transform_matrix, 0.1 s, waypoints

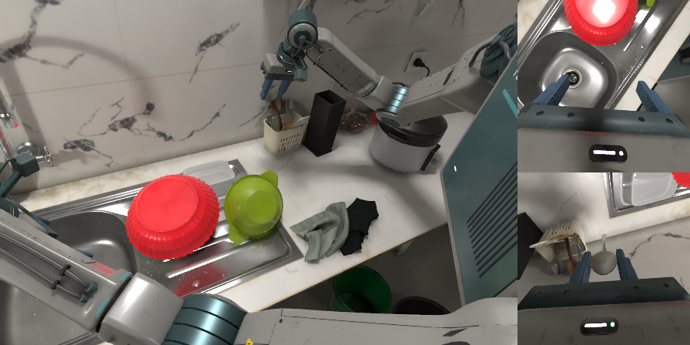R 523 -458 1078, 28 -12 -95, 76 63 15, 39. L 733 124 1031, -12 -46 -88, -97 26 0, 110. Camera 344 347 1523, 17 -72 -67, -95 -31 9
right matrix: -0.580 0.764 0.283 0.523 0.770 0.628 -0.117 -0.458 -0.267 0.150 -0.952 1.078; gripper: 0.039
left matrix: -0.227 -0.966 -0.121 0.733 -0.853 0.257 -0.455 0.124 0.471 0.000 -0.882 1.031; gripper: 0.110

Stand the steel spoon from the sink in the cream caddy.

right matrix: -0.634 0.728 0.259 0.499 0.692 0.684 -0.231 -0.487 -0.345 0.033 -0.938 1.072; gripper: 0.036
left matrix: -0.232 -0.964 -0.127 0.733 -0.853 0.264 -0.449 0.124 0.467 0.004 -0.884 1.031
